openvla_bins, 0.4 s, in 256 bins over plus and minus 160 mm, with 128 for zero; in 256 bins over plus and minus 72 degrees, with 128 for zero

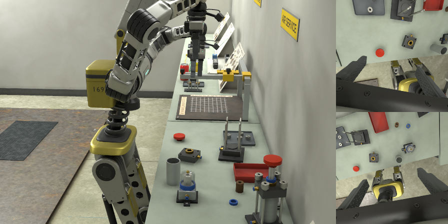R 104 -219 1592, 0 94 34, -11 34 -93, 110. L 132 -175 2004, -4 99 14, -33 12 -94, 110. Base. Camera 865, 0 -94 -34

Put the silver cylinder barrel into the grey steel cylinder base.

128 128 128 128 128 128 255 123 129 128 138 133 127 255 128 128 128
